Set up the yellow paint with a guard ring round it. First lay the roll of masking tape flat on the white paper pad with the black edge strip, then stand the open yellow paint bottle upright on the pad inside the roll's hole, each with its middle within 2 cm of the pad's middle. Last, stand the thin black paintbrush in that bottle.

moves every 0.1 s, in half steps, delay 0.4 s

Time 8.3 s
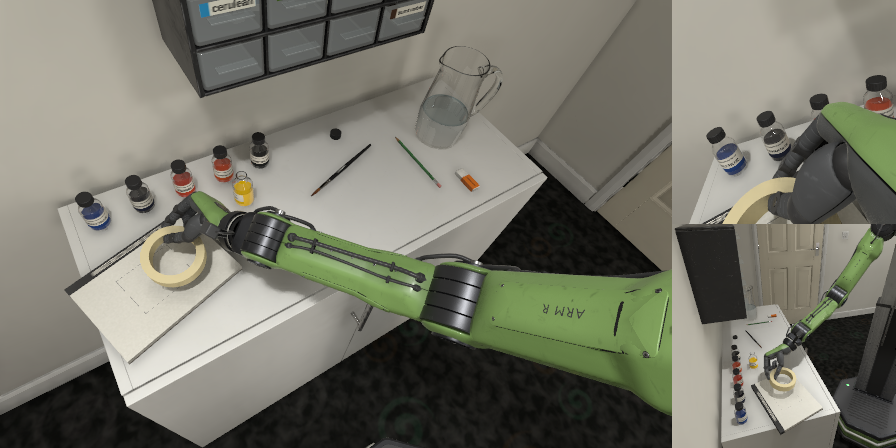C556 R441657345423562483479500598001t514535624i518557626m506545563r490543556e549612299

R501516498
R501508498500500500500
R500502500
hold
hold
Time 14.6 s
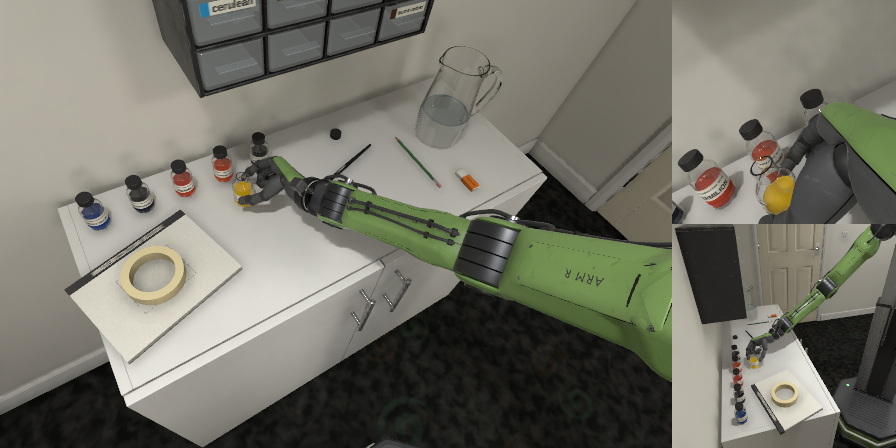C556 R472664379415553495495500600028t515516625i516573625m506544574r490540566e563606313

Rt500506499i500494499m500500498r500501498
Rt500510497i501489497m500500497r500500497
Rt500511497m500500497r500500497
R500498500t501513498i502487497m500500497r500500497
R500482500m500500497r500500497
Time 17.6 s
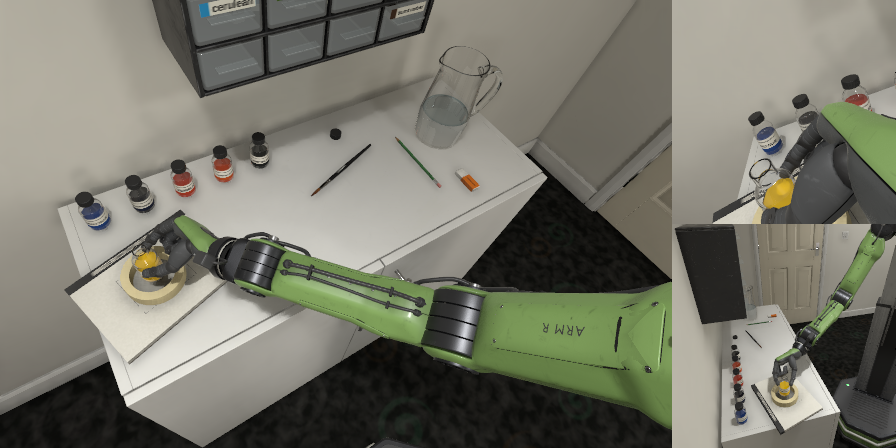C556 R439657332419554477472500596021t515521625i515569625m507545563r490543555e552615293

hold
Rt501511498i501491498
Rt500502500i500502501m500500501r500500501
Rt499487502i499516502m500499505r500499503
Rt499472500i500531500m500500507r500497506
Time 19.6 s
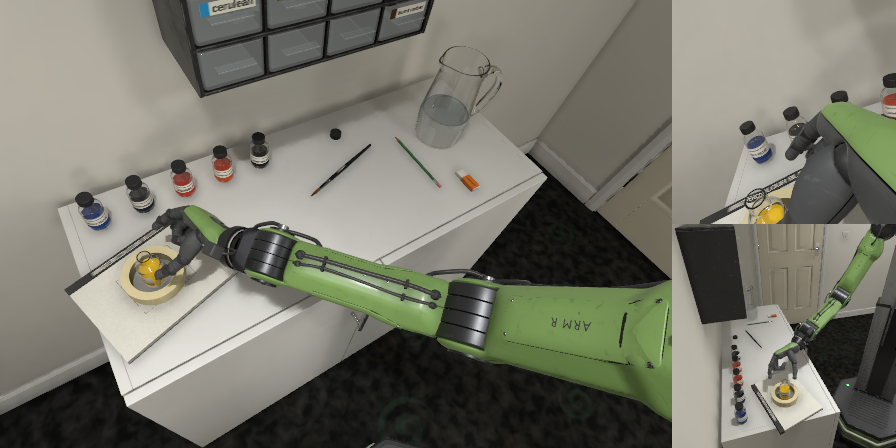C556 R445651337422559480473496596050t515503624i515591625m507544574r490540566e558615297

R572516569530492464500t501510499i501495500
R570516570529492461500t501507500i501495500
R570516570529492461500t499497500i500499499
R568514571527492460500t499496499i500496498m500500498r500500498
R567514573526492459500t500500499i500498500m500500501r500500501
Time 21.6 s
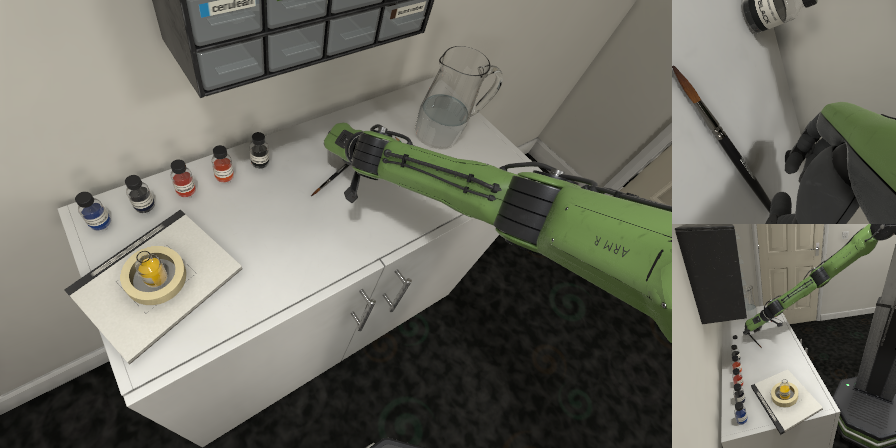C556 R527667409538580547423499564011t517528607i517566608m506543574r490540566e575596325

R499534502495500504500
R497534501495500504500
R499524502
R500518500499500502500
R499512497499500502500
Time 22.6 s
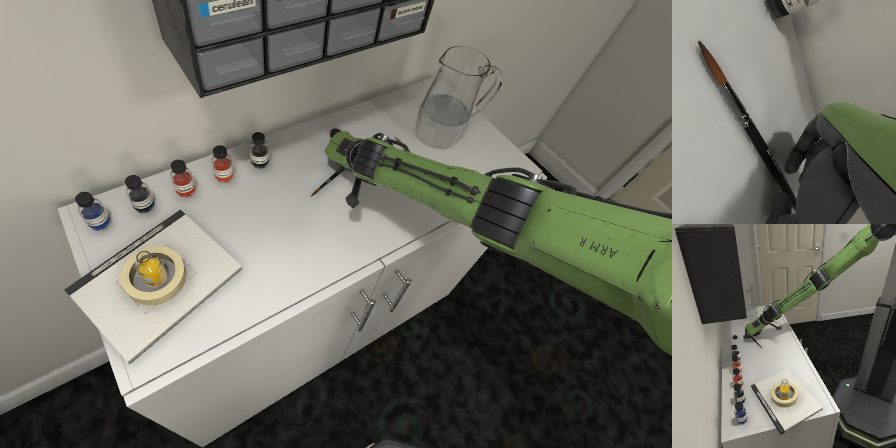C556 R527675410537582544423500564011t517528607i517566608m506543574r490540566e567598324

Rt500505500i500495500
Ri501495500
Ri501494500
Rt500501500i501495500
Rt500502500i500494500
Rt500503500i500494500
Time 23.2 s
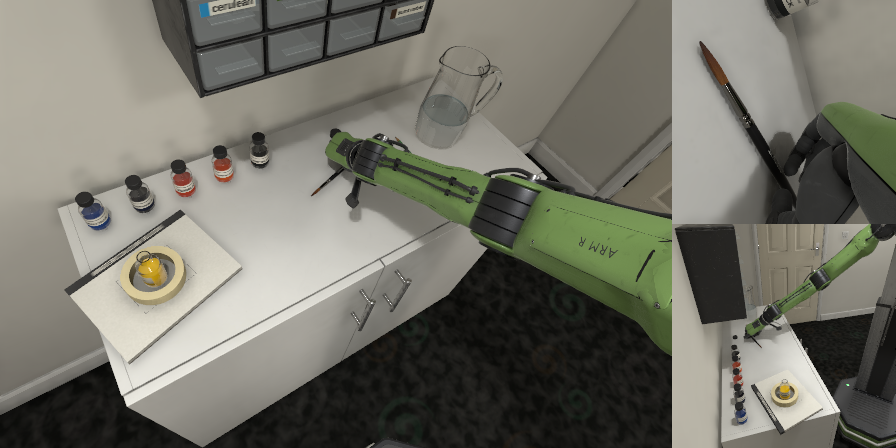C556 R527675410536582544423500564006t517532607i518562608m506543574r490540566e567598323

Rt500503500i500494500
Rt500500498i500498498
Rt501502497i501497496m500500497r500500497
Ri501498497
Rt501504499i501497499m500500497r500500497
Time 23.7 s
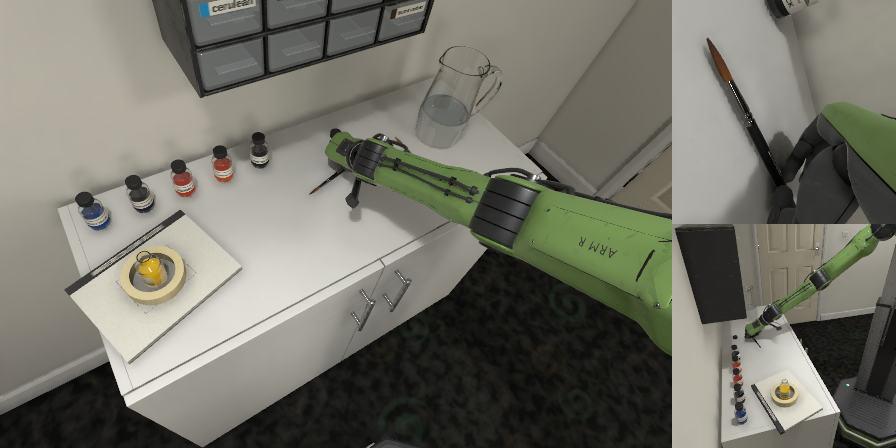C556 R527675410536582544423500564000t517535607i518555609m506543574r490540566e567598323

Rm500500497r500500497
Ri500496499m500500497r500500497
Rm500500497r500500497
R500496500m500500497r500501498
R500490500501500498500t501505498m500500497r500501498
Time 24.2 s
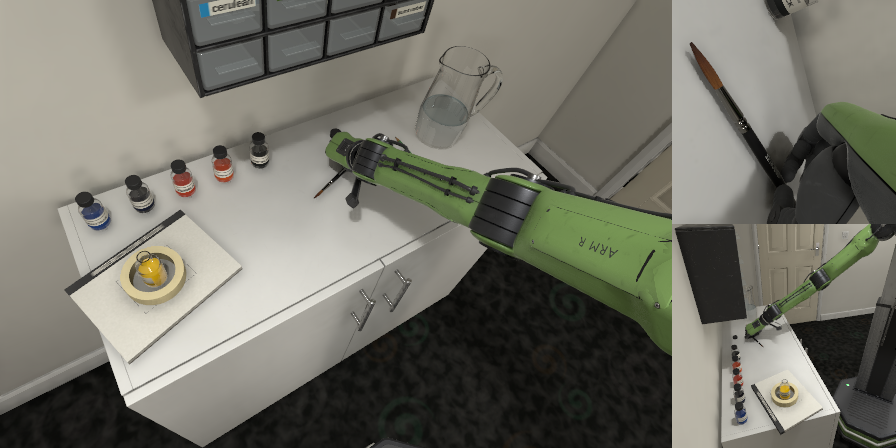C556 R527675410536582544423500564000t517535606i519554608m506543571r490540563e567598323

R500486500
R500484500503500499500m500501498r500501498
R500476500504500498500
R500470500505500496500
R500462500505500496500
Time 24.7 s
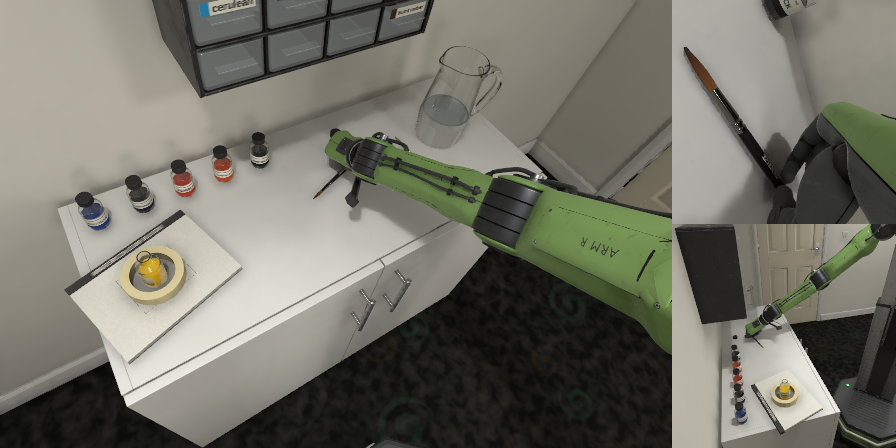C556 R527674410537582544423500564000t517534607i519554608m506543566r490541559e568598324

R500460500505500496500
R498474499
R498492499501500498500
hold
hold
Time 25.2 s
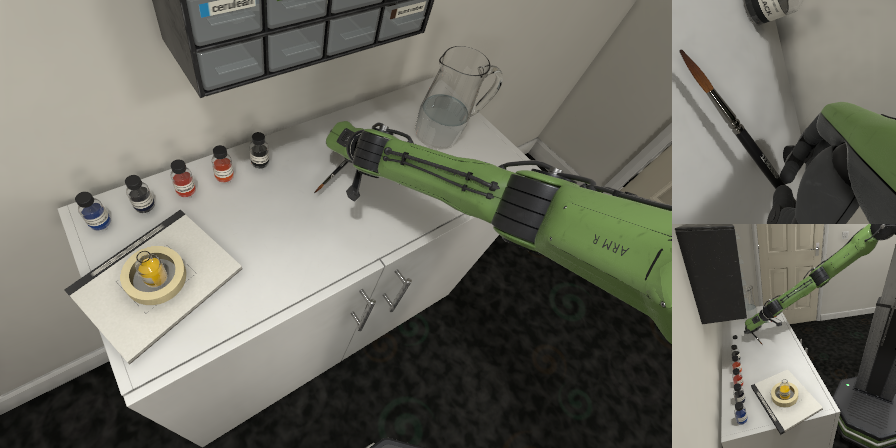C556 R527666410539579547423500564000t518535607i519554608m506544565r490542557e574596325

R482492491501494503500
R461486480502488504500
R439480469502480504500
R422476458503474507500
R408472447505468508500
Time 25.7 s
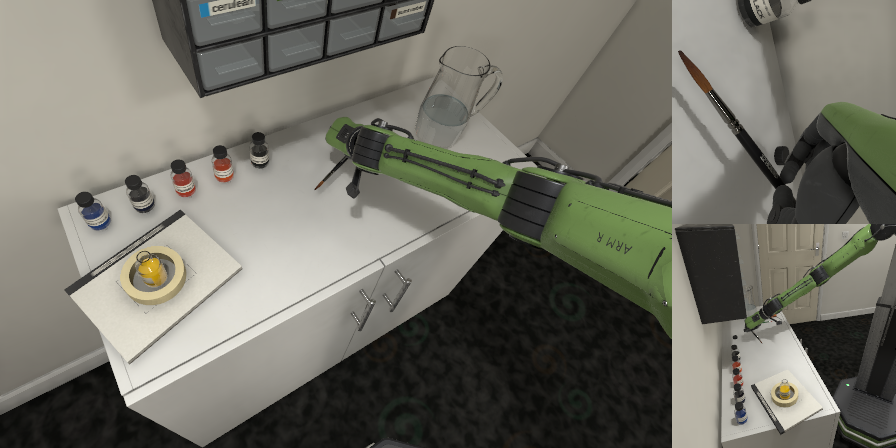C556 R527664410540578548423500563000t518535607i519554608m506544565r490542557e576595326

R400470437506464509500
R397468431507460511500
R398468429510460511500
R400468426513458513500
R405464426515458514500
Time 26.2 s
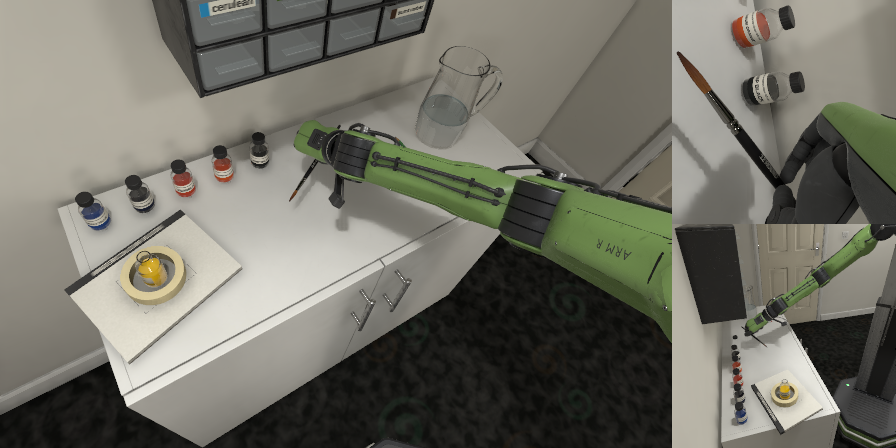C556 R506657399523578559410494543000t518535607i519554608m506544565r490542557e576597324

R409462424518460513500
R410456422522460514500
R413452424526462514500
R418450425530464516500
R422446425533466519500
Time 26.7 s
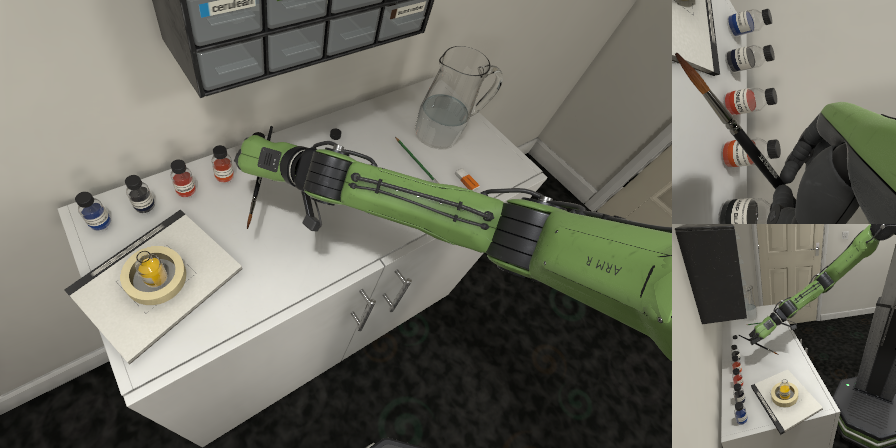C556 R478647381489571570402480505000t518535607i519554608m506544565r490542557e573602319

R432446429536470518500
R438446430540474518500
R443448433543478518500
R450452440544482516500
R455454443546488517500
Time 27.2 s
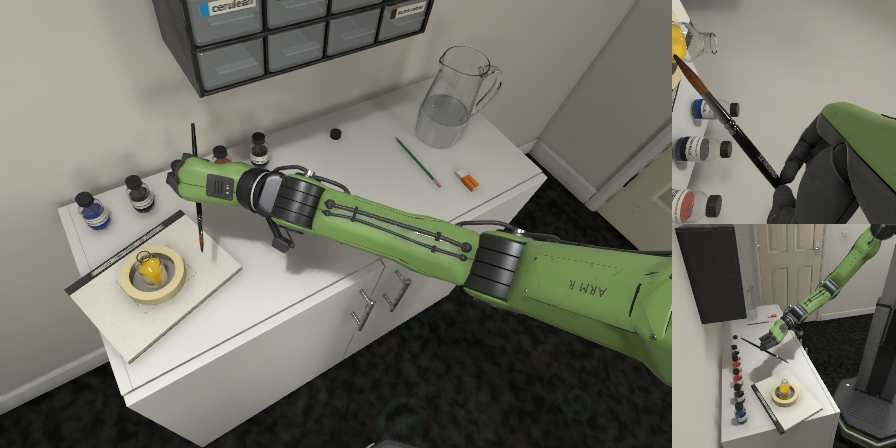C556 R456634363459549577409471469000t518535607i519554608m506544565r490542557e566609310

R462464448548492514500
R468470454549498512500
R474480458549502509500
R478488463546504505500
R485498472541506502500
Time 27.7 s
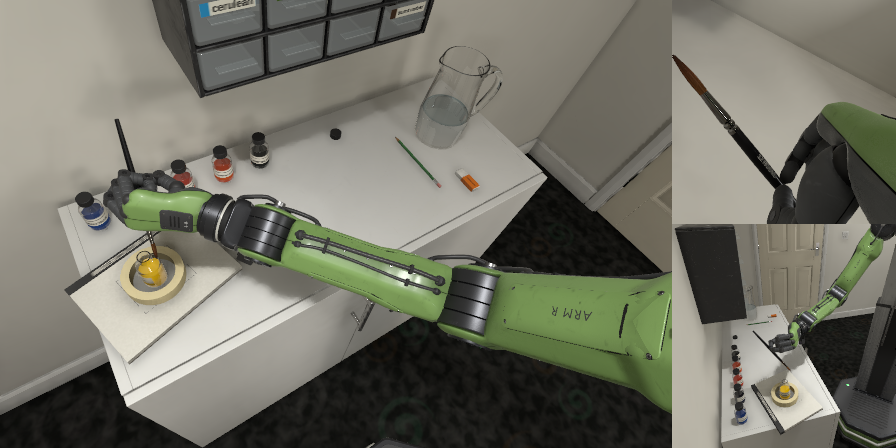C556 R438618344438504579423478440000t518535607i519554608m506544565r490542557e557614300

R488502478535506501500
R493504484524506499500
R497502489517504499500
R500500493510502499500
R499500497
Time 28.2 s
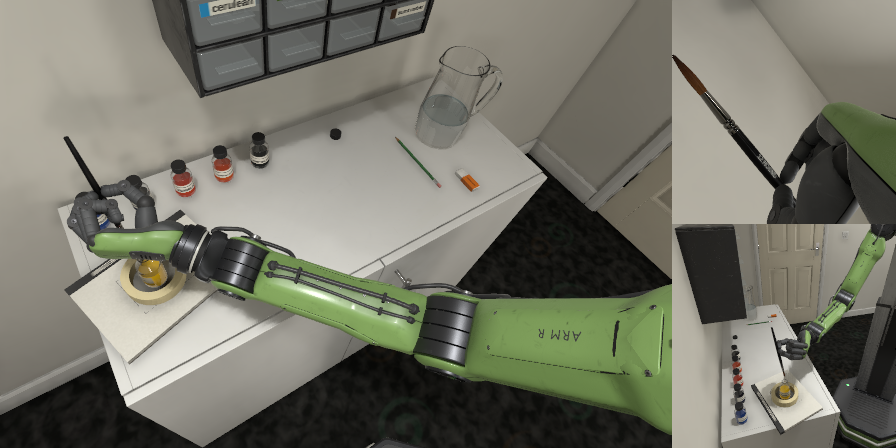C556 R432613334441468574422500438000t518535607i519554608m506544565r490542557e549615291

hold
hold
R507514497498500499500
R510528495497500498500
R510534495
R508534498
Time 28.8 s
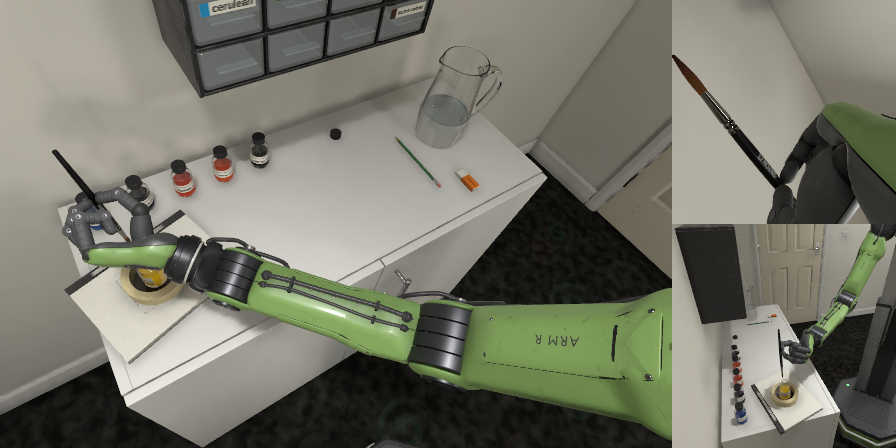C556 R431613332443460572420508441000t518535607i519554608m506544565r490542557e547616289

R506536499
R503540499
R504550500
R506558499
R504552498500502500500
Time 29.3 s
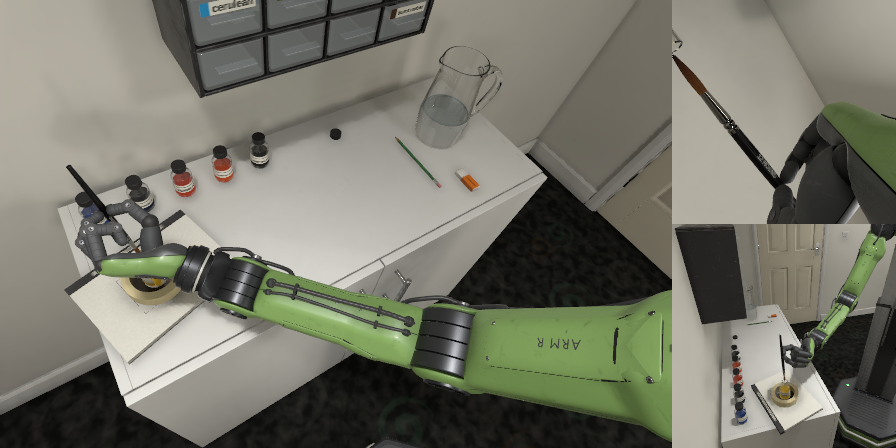C556 R433618331442462572420508440000t518535607i519554608m506544565r490542557e548616288

R503540499
R502530501499502497500
R502522501
R502512501
hold
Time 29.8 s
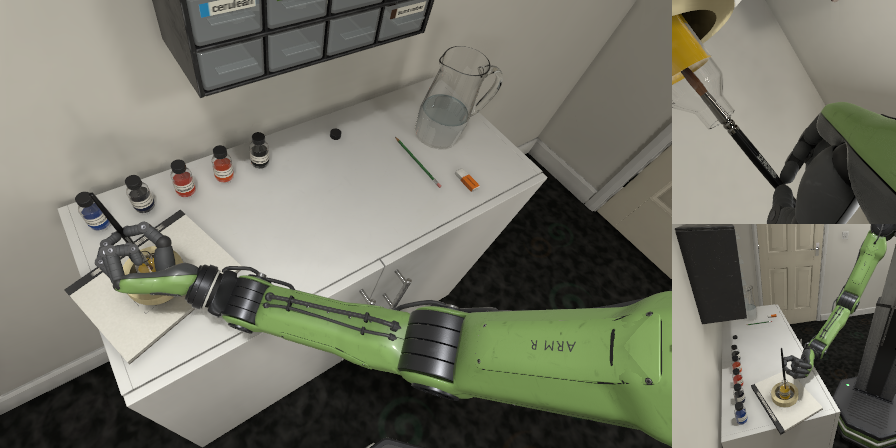C556 R434632331443461573420507441000t518535607i519554608m506544565r490542557e543615286

R500500500
hold
Rt500503498i501497499
Rt500501499i500499499
Rt500499500i500501500
Rt500498500i499502500
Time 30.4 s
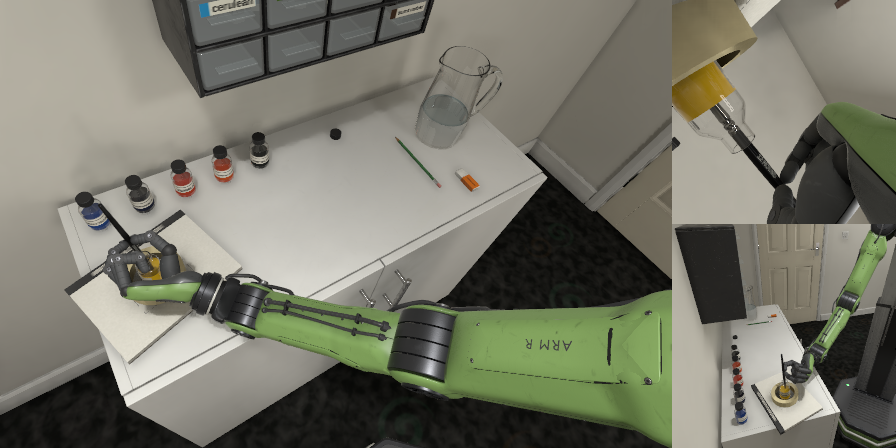C556 R435638331443462573419508442000t518535607i519554608m506544565r490542557e541614286

Rt500496500i499504500
Rt500490500i499513500m500500502r500499504
Rt499484501i498517499m500501504r500499505
Rt497484508i497524507m500500506r500499506
Rt498483515i498525517m500500506r500499505
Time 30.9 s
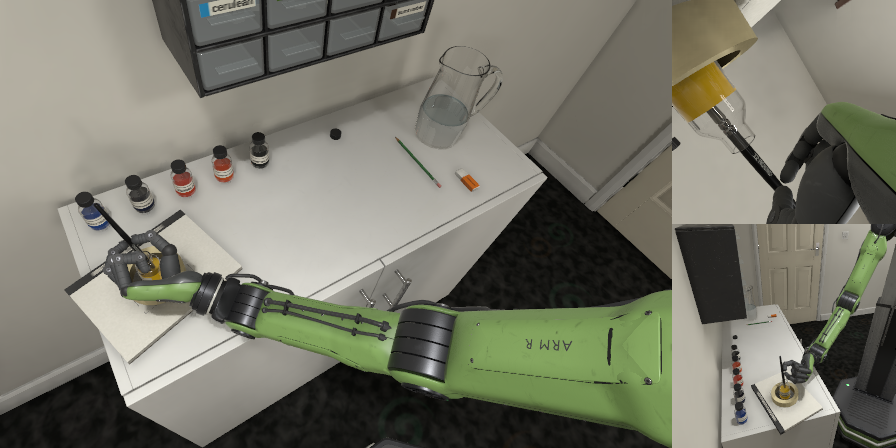C556 R435638331443462573419508442002t518533607i519555608m506544565r490542557e541614286

Rt500475515i498527515m500499505
Rt502475508i500519507r500500502
Rt500485502m500499502
Rt499495500i501503500r500500501
Rt498499500
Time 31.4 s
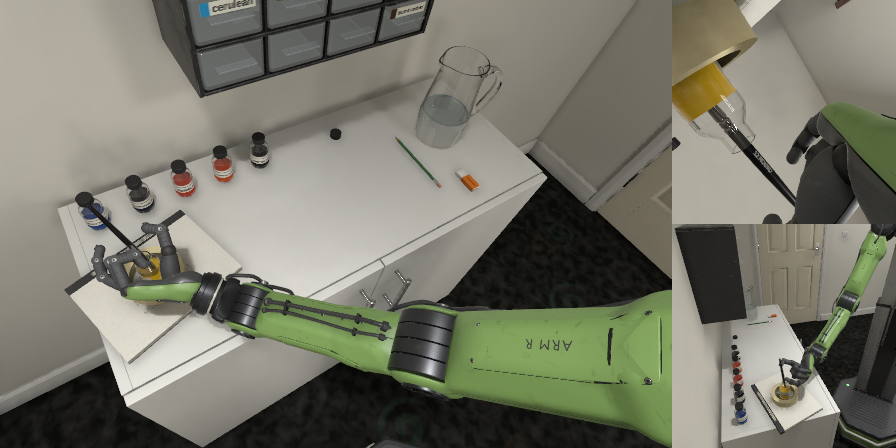C556 R435638331443462573419508442041t515510619i515588622m506544572r490540564e541614286

Ri500501500
hold
hold
R500498500
R502498497
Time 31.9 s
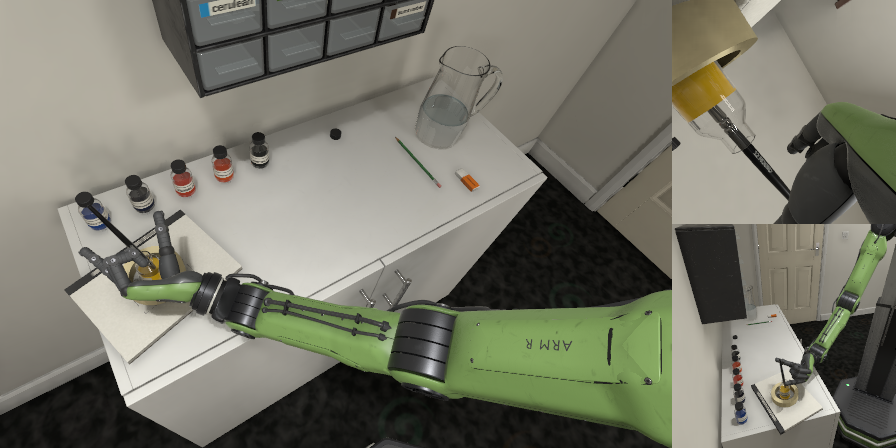C556 R435638331443462573419508442067t515490624i515602625m506543574r490540566e541614286

R513496482498498503500
R527494468497494505500
R536492459493494500500
R538488458486492496500
R540480463475494487500
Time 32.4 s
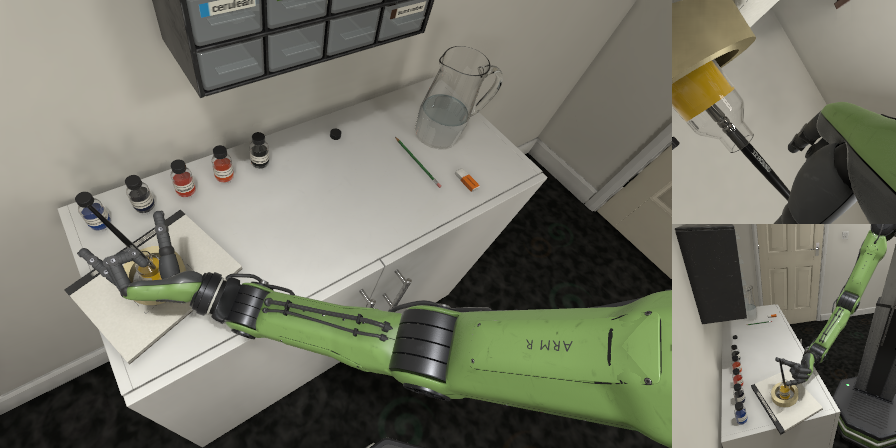C556 R435637331443462573419508441068t515490624i515603624m506543574r490540566e541614286

R541476469467494477500
R541474472463498472500
R540472471463502472500
R537472471463504472500
R536474473463508472500
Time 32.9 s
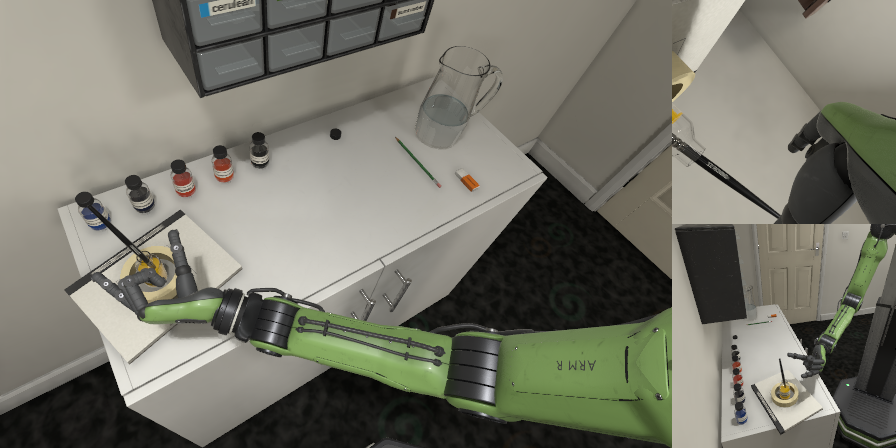C556 R445635321437477574424503436068t515490624i515603624m506543574r490540566e559621281

R534478476465510473500
R530480479467512477500
R521486482475510484500
R512490489483508489500
R506494494
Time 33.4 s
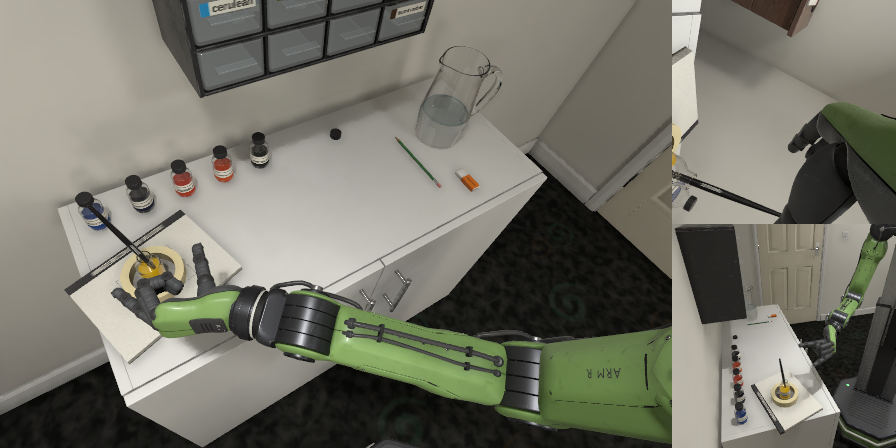C556 R454630314438517577422501437068t515490624i515603624m506543574r490540566e574622279

hold
hold
R500500500500500500500
hold
hold
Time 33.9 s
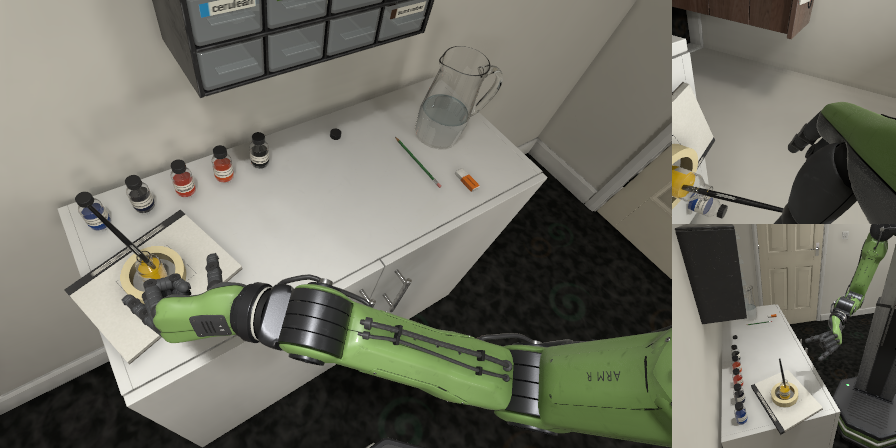C556 R460627310448540575418500443068t515490624i515603624m506543574r490540566e574623278

hold
hold
hold
hold
hold
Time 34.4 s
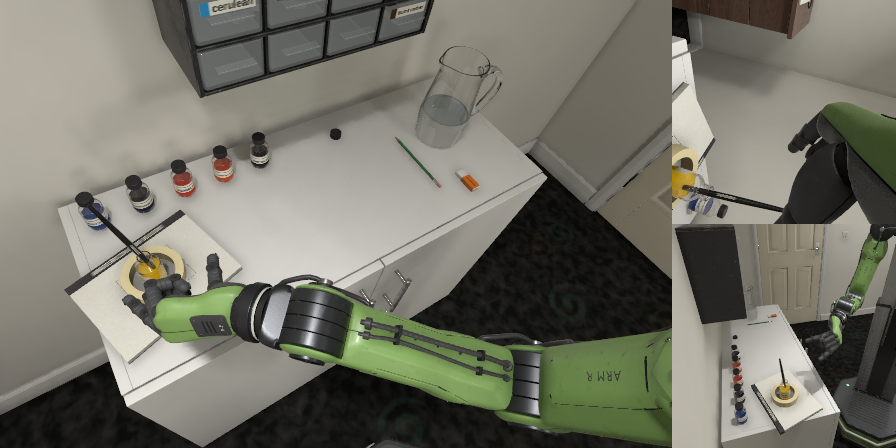C556 R460627310448540575418500443068t515490624i515603624m506543574r490540566e574623278

hold
hold
hold
hold
hold
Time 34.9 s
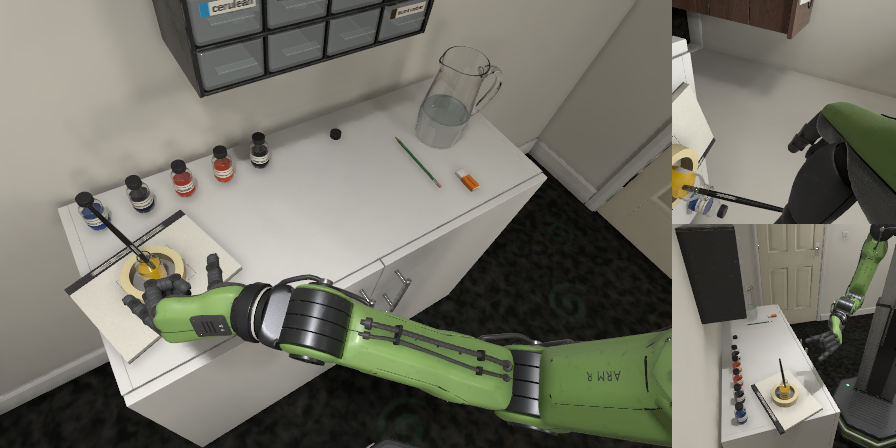C556 R460627310448540575418500443068t515490624i515603624m506543574r490540566e574623278

done
